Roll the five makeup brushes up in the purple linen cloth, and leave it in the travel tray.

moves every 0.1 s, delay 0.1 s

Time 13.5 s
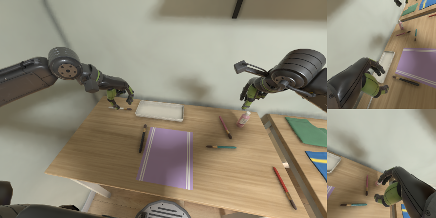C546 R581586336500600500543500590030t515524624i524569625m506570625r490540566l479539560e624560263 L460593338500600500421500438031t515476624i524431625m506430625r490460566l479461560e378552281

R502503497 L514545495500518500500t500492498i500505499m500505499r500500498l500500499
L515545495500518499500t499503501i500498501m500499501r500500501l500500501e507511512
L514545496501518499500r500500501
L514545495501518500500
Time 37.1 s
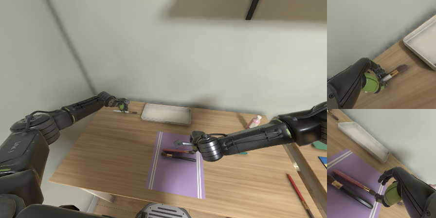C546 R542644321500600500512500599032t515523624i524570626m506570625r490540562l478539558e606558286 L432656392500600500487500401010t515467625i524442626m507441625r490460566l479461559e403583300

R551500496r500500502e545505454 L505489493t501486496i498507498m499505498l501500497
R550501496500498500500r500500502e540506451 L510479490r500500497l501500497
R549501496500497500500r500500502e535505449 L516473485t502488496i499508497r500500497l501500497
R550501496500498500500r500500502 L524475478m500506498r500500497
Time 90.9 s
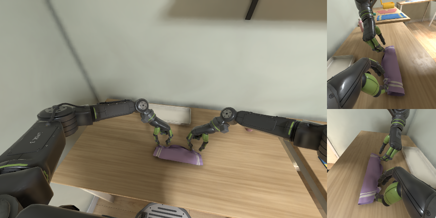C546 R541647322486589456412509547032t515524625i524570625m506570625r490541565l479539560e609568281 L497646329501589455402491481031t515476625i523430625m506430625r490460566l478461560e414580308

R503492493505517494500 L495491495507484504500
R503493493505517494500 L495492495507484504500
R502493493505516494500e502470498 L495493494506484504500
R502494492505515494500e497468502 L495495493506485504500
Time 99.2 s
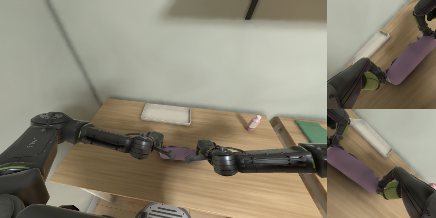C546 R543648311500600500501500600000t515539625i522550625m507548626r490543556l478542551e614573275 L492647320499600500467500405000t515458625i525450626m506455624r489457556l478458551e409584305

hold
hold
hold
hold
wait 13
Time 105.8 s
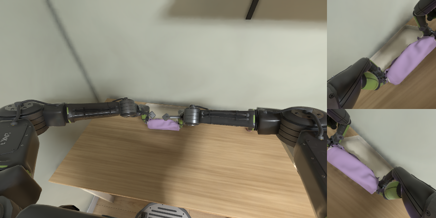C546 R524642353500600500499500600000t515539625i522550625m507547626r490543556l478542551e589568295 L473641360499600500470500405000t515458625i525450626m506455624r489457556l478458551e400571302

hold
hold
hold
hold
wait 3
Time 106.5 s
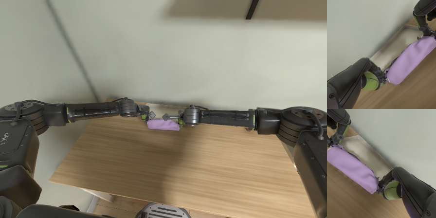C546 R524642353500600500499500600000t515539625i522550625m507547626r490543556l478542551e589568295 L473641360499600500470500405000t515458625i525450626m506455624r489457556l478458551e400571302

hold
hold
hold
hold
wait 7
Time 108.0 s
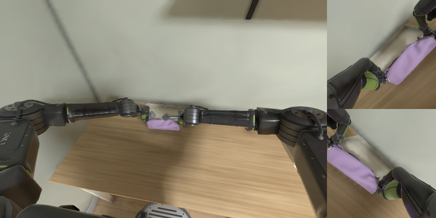C546 R524642353500600500499500600000t515539625i522550625m507547626r490543556l478542551e589568295 L473641360499600500470500405000t515458625i525450626m506455624r489457556l478458551e400571302

hold
hold
hold
hold
hold
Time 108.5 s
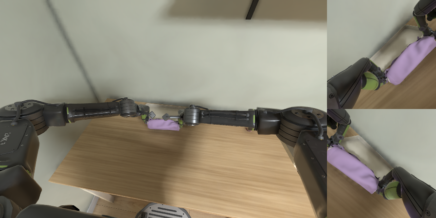C546 R524642353500600500499500600000t515539625i522550625m507547626r490543556l478542551e589568295 L473641360499600500470500405000t515458625i525450626m506455624r489457556l478458551e400571302

hold
hold
hold
hold
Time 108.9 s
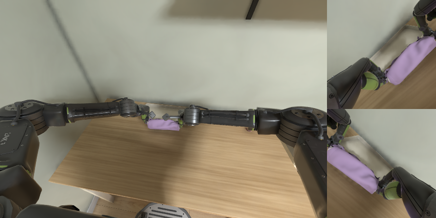C546 R524642353500600500499500600000t515539625i522550625m507547626r490543556l478542551e589568295 L473641360499600500470500405000t515458625i525450626m506455624r489457556l478458551e400571302

hold
hold
hold
hold
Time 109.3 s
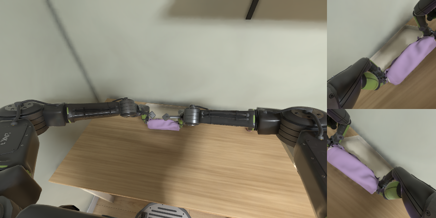C546 R524642353500600500499500600000t515539625i522550625m507547626r490543556l478542551e589568295 L473641360499600500470500405000t515458625i525450626m506455624r489457556l478458551e400571302

hold
hold
hold
hold
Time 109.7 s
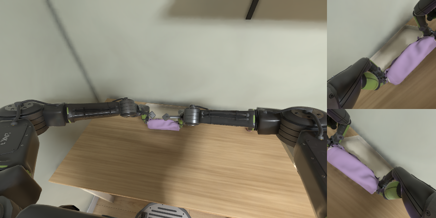C546 R524642353500600500499500600000t515539625i522550625m507547626r490543556l478542551e589568295 L473641360499600500470500405000t515458625i525450626m506455624r489457556l478458551e400571302

hold
hold
hold
hold
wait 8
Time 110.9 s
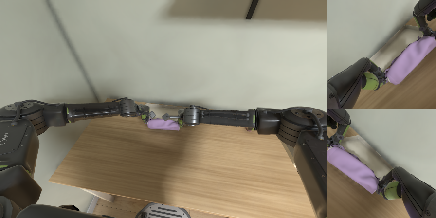C546 R524642353500600500499500600000t515539625i522550625m507547626r490543556l478542551e589568295 L473641360499600500470500405000t515458625i525450626m506455624r489457556l478458551e400571302

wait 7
R502499510 L505499509e509497507
R504499521 L507500521
R505500527 L509500527
R505501527 L509500527
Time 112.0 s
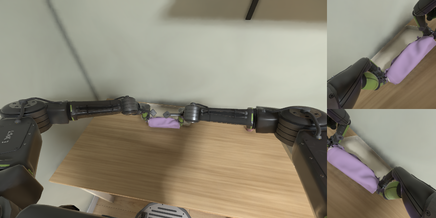C546 R525642358500600500499500600000t515539625i522550625m507547626r490543556l478542551e588568296 L474642365499600500470500405000t515458625i525450626m506455624r489457556l478458551e403571305

R506501527 L509499527500500499500
R505501526500499501500e484501507 L509500527
R505503526 L509502527
R504505526 L509505525
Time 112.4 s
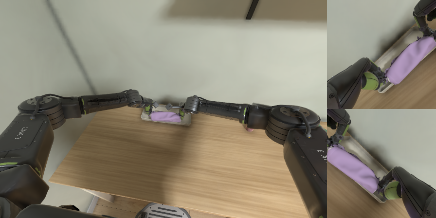C546 R528643371500600499499501600000t515539625i522550625m507547625r490543556l478542551e581569298 L476643379499600499470499405000t515458625i525450626m506455624r489457556l478458551e413572310

R503511520 L507511519
R502515514 L506515514
R501516508 L504515509
R501514505 L502514505
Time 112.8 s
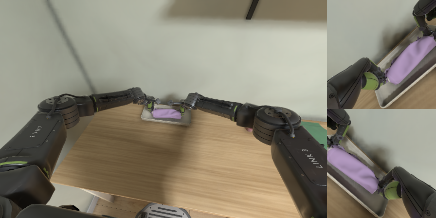C546 R530649380500600499499501600000t515538625i522550625m507547625r490543556l478542551e574574299 L478648387499600499470499405000t515458625i525450626m506455624r489457556l478458551e421576312

R502511502 L501511503
R502508501 L500508502e509502503
R502505500 L500505500e507500503
Le504502501
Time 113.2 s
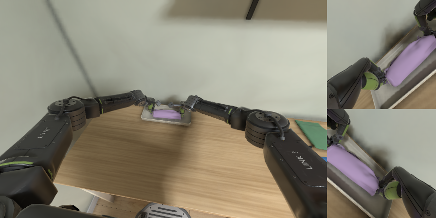C546 R530653382499600500498500600000t515538625i522550625m507547625r490543556l478542551e572576299 L478653389500600500470500405000t515458625i525450626m506455624r489457556l478458551e423577313

L501499499
hold
hold
hold
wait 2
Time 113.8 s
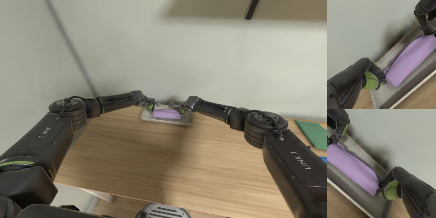C546 R530654382499600500498500600000t516538625i522550625m507547625r490543556l478542551e572577299 L478653390500600500470500405000t515458625i525450626m506455624r489457556l478458551e423577313

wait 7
Rm498490494 Lt503477490i496511495m499508495
Rt501515494i500496498m499499497r500499502l500500501 Lt502488495i498503498m500499498r500502502l500501501
R500498498t500497498i502511501m500514500r500498507l501498505 L501498499t501506499i499490501m501485501r500501504l501502505
R500497498t500486499i501513499m501519500r500499506 L501497499t500518500i499482500m500479501r500502509l501503506
Rt499482500i501519500m500522501r500499504l501498506 Lt500521501i500481500m500484501r500501505l501502506
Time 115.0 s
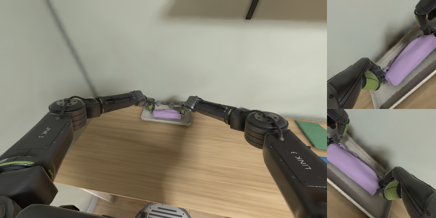C546 R531654382500600500499500600000t516540624i523552626m506550624r490542559l478541553e573577299 L478653390500600500470500405000t515458624i524448626m506450624r490458558l478459552e423577313

R499497499t499487500i501518499m500512500r500500502 L502496498t500514501i500483499m500489501
R500497499t500495500i500514499m500505500r500500502 L501496498t500504500i499489498r500500502
R501496499i500504500r500500502l500500501 L499495499i500498500m500497500l500500502
R501490498i500497501r500500502l500500501 L500490499i500503501r500500502
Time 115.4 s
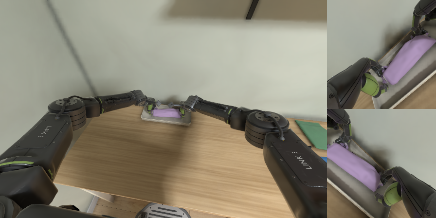C546 R530653382499600500498500600034t515523624i524574624m506570625r490541564l479539559e573576299 L478652389500600500470500405033t515477625i523426625m507431626r490459563l478461558e423577313

R502482497t500501500i500495501 L500483498i500505501
R503475495r500499501e509484502 L498475496i500503500r500501501l501500500
R503470493e512480501 L495470494
R506465487e519478498 L492464489
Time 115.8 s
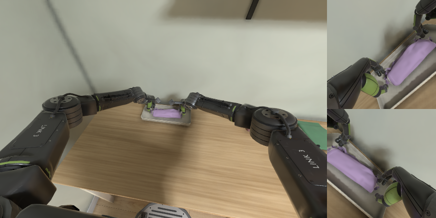C546 R531647381499600500498500600032t515524624i523571625m506570625r490541565l479539560e576572299 L477646389500600500470500405031t515476624i523430625m506431625r490459566l478461560e420573312

R508461481 L488461484
R511461475 L484461480
R513465471 L481465477
R513471472 L481471478
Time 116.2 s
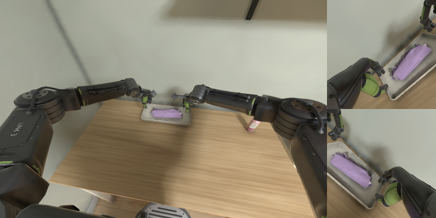C546 R534631374499600500498500600031t515524624i523570625m506570625r490540566l479539560e587562296 L472630383500600501470500405031t515476624i524430625m506431625r490460566l479461560e409565309

R511478476 L484478480
R507488486e510491495 L490488488
Le498495499
R500500499
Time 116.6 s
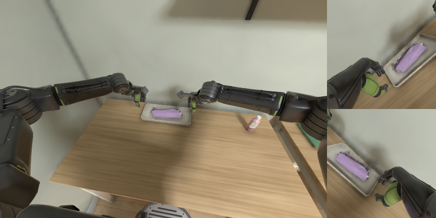C546 R538621365499600500499500600031t515524624i523570625m506570625r490540566l479539560e597555292 L465621376500600500470500405031t515476624i524430625m506431625r490460566l479461560e399560304

hold
L501499498
hold
R501498498
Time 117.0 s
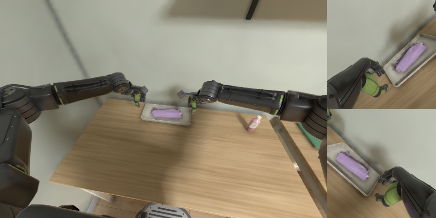C546 R538622364499600500498500600031t515524624i523570625m506570625r490540566l479539560e597555292 L466621375500600500470500405031t515476624i524430625m506431625r490460566l479461560e399560304

R501498498
hold
hold
hold
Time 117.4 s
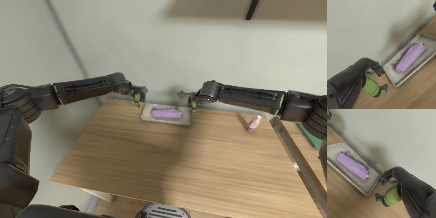C546 R538622364499600500498500600031t515524624i523570625m506570625r490540566l479539560e597555292 L465621375500600500470500405031t515476624i524430625m506431625r490460566l479461560e399560304

hold
hold
hold
hold
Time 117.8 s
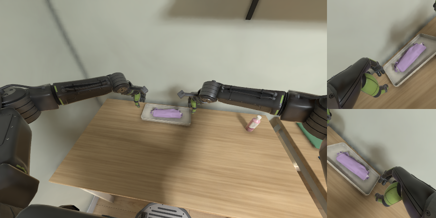C546 R538622364499600500498500600031t515524624i523570625m506570625r490540566l479539560e597555292 L465621375500600500470500405031t515476624i524430625m506431625r490460566l479461560e399560304

hold
hold
hold
hold
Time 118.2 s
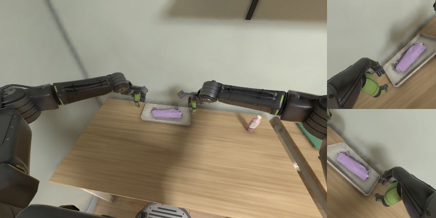C546 R538622364499600500498500600031t515524624i523570625m506570625r490540566l479539560e597555292 L465621375500600500470500405031t515476624i524430625m506431625r490460566l479461560e399560304

done
